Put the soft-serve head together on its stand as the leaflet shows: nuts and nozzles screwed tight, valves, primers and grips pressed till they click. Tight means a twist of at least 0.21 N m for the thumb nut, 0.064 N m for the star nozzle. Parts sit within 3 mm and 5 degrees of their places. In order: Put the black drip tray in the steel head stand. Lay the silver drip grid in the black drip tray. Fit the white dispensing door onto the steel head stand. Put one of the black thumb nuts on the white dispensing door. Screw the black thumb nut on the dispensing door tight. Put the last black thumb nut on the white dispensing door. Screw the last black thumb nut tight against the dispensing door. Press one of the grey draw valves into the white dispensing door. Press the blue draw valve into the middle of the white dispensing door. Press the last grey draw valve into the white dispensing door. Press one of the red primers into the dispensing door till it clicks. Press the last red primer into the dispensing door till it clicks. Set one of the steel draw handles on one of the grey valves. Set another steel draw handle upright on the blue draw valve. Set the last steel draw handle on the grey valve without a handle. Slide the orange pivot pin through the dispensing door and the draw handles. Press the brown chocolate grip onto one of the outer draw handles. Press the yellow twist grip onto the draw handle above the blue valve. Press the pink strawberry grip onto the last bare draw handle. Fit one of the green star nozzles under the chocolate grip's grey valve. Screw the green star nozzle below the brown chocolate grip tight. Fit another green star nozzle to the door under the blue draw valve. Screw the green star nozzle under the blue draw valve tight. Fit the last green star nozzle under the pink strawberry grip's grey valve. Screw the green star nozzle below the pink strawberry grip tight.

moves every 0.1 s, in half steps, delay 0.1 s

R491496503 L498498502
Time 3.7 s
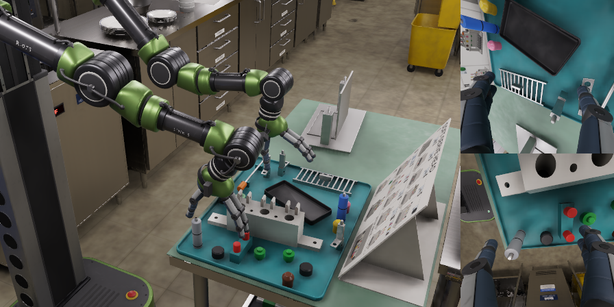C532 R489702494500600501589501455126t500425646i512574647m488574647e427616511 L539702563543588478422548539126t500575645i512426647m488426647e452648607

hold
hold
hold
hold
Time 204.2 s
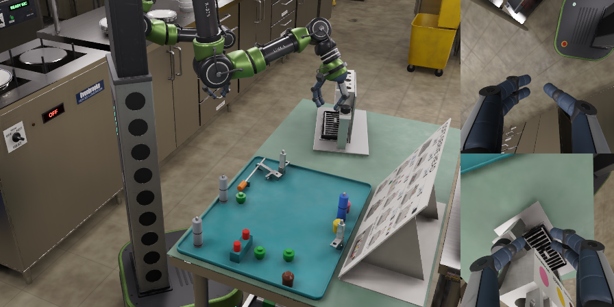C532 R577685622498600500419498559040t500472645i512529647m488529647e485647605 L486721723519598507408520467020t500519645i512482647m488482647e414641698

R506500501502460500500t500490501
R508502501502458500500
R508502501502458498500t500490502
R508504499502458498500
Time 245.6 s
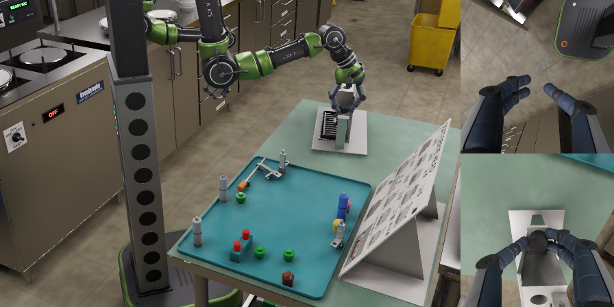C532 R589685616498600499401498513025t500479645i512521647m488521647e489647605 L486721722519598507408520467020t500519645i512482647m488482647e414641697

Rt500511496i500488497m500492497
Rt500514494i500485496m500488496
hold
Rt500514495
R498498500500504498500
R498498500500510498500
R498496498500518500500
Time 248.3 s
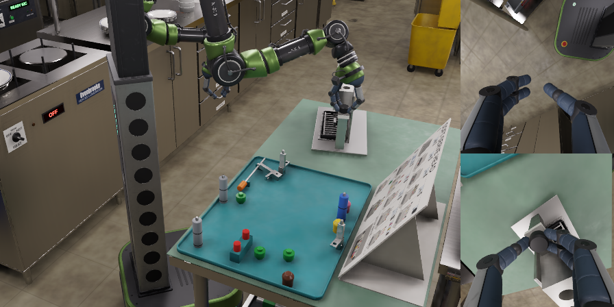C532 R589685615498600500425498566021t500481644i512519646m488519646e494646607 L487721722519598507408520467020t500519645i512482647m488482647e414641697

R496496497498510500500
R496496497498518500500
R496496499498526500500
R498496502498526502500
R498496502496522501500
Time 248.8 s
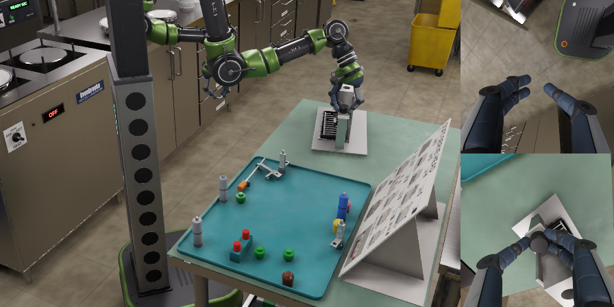C532 R589685615499600501429498570021t500481644i512518646m488520646e494646607 L486721722519598507408520467020t500519645i512482647m488482647e414641697

Rt500519492i500484494
hold
hold
hold
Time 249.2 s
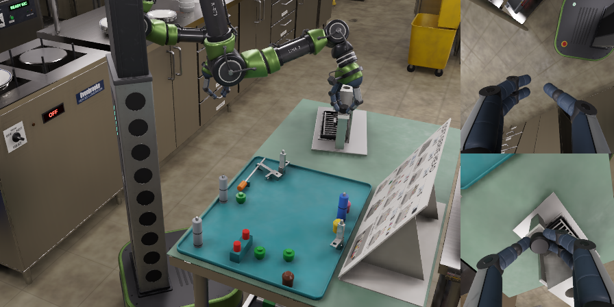C532 R588685614499600502434498575020t500482644i512517646m488521647e495646607 L486721722519598507407520468020t500519645i512482647m488482647e414641697

R498498502500500500500
hold
hold
Rt500518493i500485495m500479492
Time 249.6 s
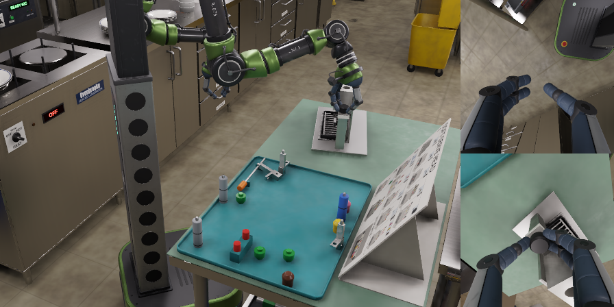C532 R589685614500600503434497575020t500482644i512517646m488521647e494646607 L487721722519598507408520467020t500519645i512482647m488482647e414641697

R498498502500500500500
hold
hold
hold
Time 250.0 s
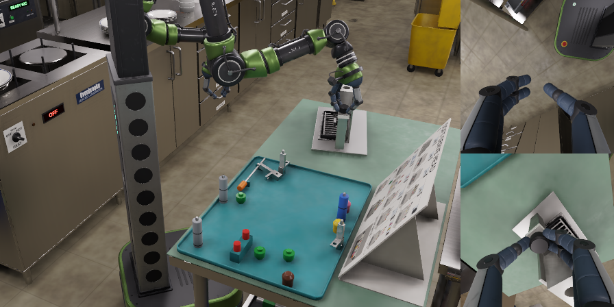C532 R589685614500600503434497575020t500482644i512517646m488521647e494646607 L486721722519598507408520467020t500519645i512482647m488482647e414641698

R499498504493498503500t500513495i500490496m500485494
R501498506491490504500t500504499i500497499m500496499
R501498506493478505500t500499500i500501500m500501500
R501500506495466503500t500498500i500502500m500502500
R501500506498460502500t500497500i500503500m500503500
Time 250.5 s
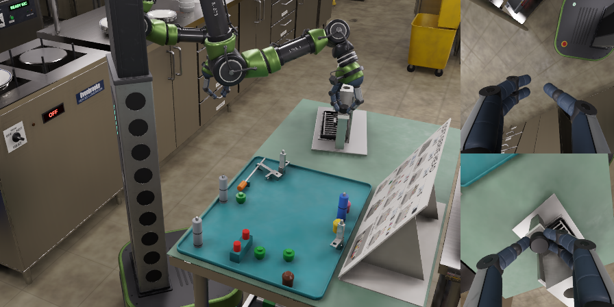C532 R589685614497600501430498571023t500481644i512518647m488522647e495646607 L486721722519598507408520468020t500519645i512482647m488482647e414641697

R499500506498458500500
R499498504500458500500
R498498502500458500500
R498498500500458500500
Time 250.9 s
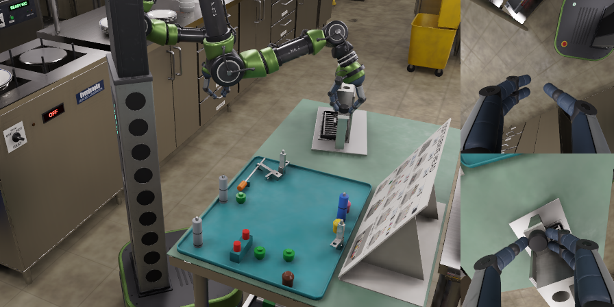C532 R589685616497600499415498553029t500477645i512521647m488525647e493646607 L486721723519598507408520467020t500519645i512482647m488482647e414641697

R500500500500460500500
R500500502500460500500
R500498502500462500500
R500498502500468500500
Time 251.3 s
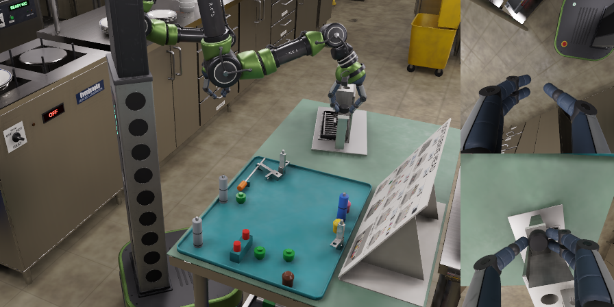C532 R589685616496600498405497530029t500477645i512522647m488525647e492647606 L486721722519598507408520467020t500519645i512482647m488482647e414641697

R500498500500474500500
Ri500498499
Ri500497499
Ri500496499
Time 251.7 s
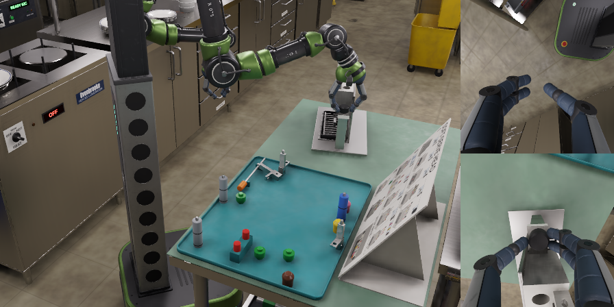C532 R590685616497600497401497514030t500477645i512523647m488525647e491647605 L486721722519598507408520467020t500519645i512482647m488482647e414641697

Ri500496499
hold
Ri500496499
Rt500503501i500499500m500494500
Rm500494499
Rt500503501m500494500
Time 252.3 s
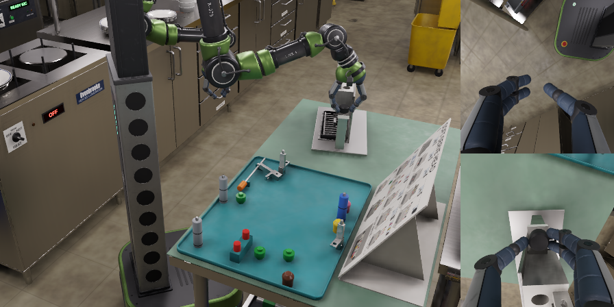C532 R589685616497600497401497514027t500479645i512523647m488523647e491647605 L486721722519598507408520467020t500519645i512482647m488482647e414641697

Rt500505500m500494499
Rt500504499i500496499m500496499
Rt500511495i500489497m500490496
R498500500500502500500t500518491i500483494m500484494
R498498500500510500500t500514494i500486496m500487496
R498498500500516500500t500514495m500488496
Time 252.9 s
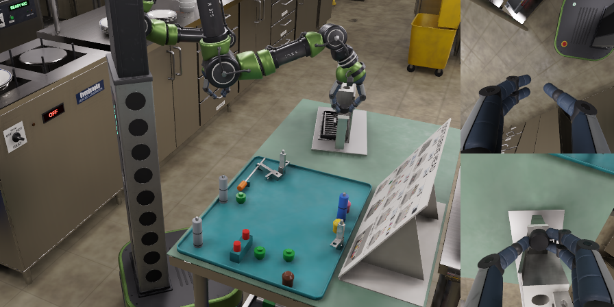C532 R590685616497600497401497514021t500482645i512522647m488519646e491647605 L486721722519598507408520467020t500519645i512482647m488482647e414641697

R498498500500522500500t500514495m500488496
R498498500500522500500i500486496
R498498498498522500500
R498498498498522498500t500516493i500485495m500487495
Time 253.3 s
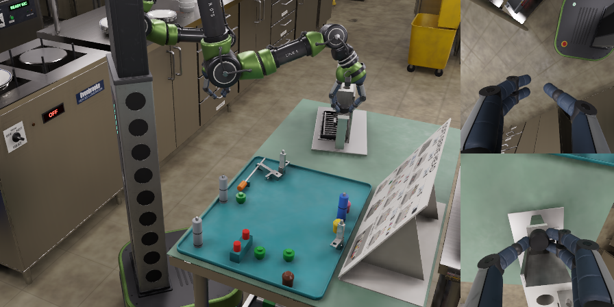C532 R590685616496600498403497525021t500482645i512522647m488518646e492647606 L487721722519598507408520467020t500519645i512482647m488482647e414641697

R498498498498522498500
R498498500498522500500
R498498500500522500500
R498498500500524500500
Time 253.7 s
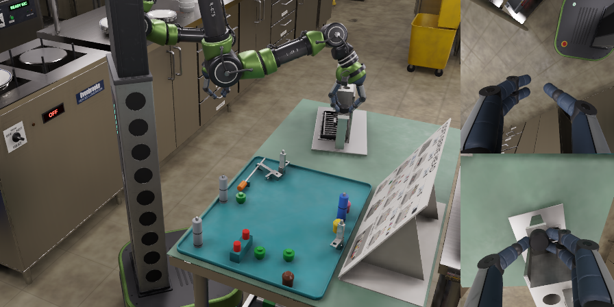C532 R590685616496600497407498537021t500482644i512522646m488518646e493647606 L487721723519598507408520467020t500519645i512482647m488482647e414641697

R498498498500524498500
R498498500498518500500
R498498500498510500500
hold
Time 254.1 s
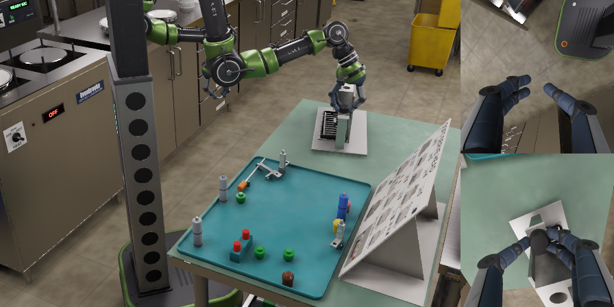C532 R590685616496600498413498549021t500482644i512522646m488518646e494646607 L487721722519598507408520467020t500519645i512482647m488482647e414641697

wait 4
R496498497
hold
hold
Rt500512496i500488497m500490497
Rt500504499i500496499m500497499
Rt500499500i500501500m500501500
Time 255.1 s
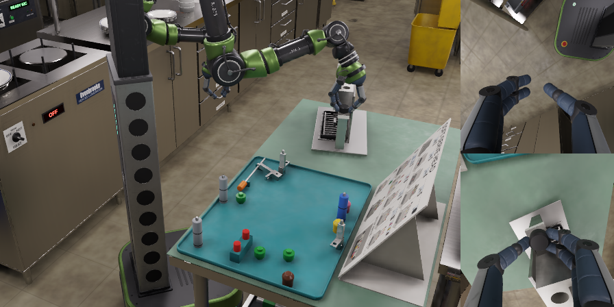C532 R590685616496600497413498550022t500481645i512522647m488519646e494646607 L486721723519598507408520467020t500519645i512482647m488482647e414641697

Rt500498500i500502500m500502500
Rt500497500i500503500m500503500
Rt500496500i500504500m500504500
Rt500487500i500512500m500514500
Rt500479501i500519500m500521500
Rt500474501i500524500m500526500
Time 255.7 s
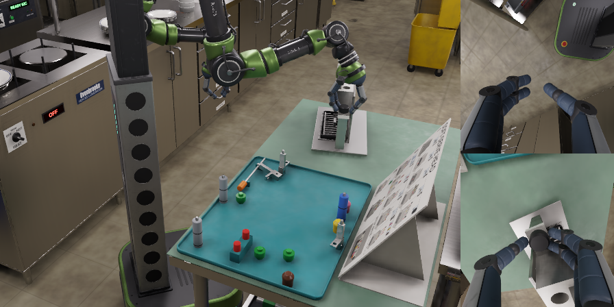C532 R590685615496600497414498550034t500475645i512528647m488525647e494646607 L486721722519598507408520467020t500519645i512482647m488482647e414641697

Rt500472500i500527500m500527500
Rt500476500i500523500m500523500
Rt500480499i500518499m500520499
R498498500
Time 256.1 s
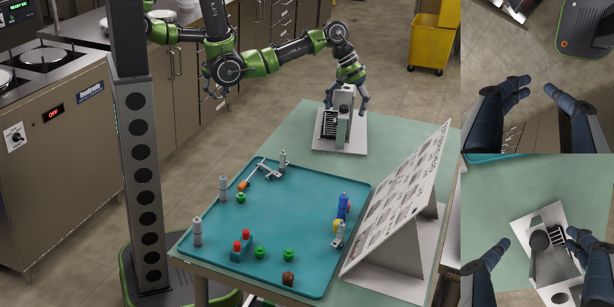C532 R590685615496600497414498550096t500443646i512558648m488556647e494646607 L487721722519598507408520467020t500519645i512482647m488482647e414641697

hold
Rt500497500
Ri500501500
hold
R494496501502500500500
R491494503504498503500
